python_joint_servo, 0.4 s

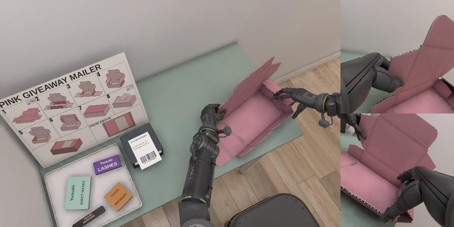R joints 74 45 -108 117 10 -46 95, 497 -67 870, 17 26 -95, 93 28 24, 81, tips 13 -9 104, 18 88 105, 3 88 105, -11 88 102, -24 87 86. L joints 60 55 -90 91 40 4 97, 578 151 892, 12 -85 -51, -99 -9 -8, 0, tips 13 -33 104, 18 -43 106, 3 -42 106, -10 -40 103, -24 -40 92. Torso joints 735. Base. Camera 296 489 1738, 38 -17 -91, -43 -90 0
right.servo_j([1.300, 0.790, -1.881, 2.036, 0.178, -0.802, 1.662])
right.gripper.move(0.081)
right.move_thumb(0.013, -0.009, 0.104)
right.move_index(0.018, 0.088, 0.105)
right.move_middle(0.003, 0.088, 0.105)
right.move_ring(-0.011, 0.088, 0.102)
right.move_little(-0.024, 0.087, 0.086)
left.servo_j([1.043, 0.962, -1.578, 1.588, 0.690, 0.067, 1.696])
left.gripper.move(0.000)
left.move_thumb(0.013, -0.033, 0.104)
left.move_index(0.018, -0.043, 0.106)
left.move_middle(0.003, -0.042, 0.106)
left.move_ring(-0.010, -0.040, 0.103)
left.move_little(-0.024, -0.040, 0.092)
torso.move(0.735)
base.move(0.000, 0.000, 0.000)

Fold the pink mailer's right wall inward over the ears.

right.servo_j([1.049, 0.873, -1.749, 2.022, -0.304, -0.751, 1.991])
right.move_index(0.017, 0.088, 0.105)
right.move_little(-0.023, 0.087, 0.087)
left.servo_j([1.072, 0.960, -1.605, 1.601, 0.690, 0.028, 1.702])
left.move_thumb(0.014, -0.069, 0.082)
left.move_index(0.015, -0.018, 0.091)
left.move_middle(0.004, -0.034, 0.102)
left.move_ring(-0.009, -0.034, 0.100)
left.move_little(-0.023, -0.040, 0.092)
torso.move(0.733)
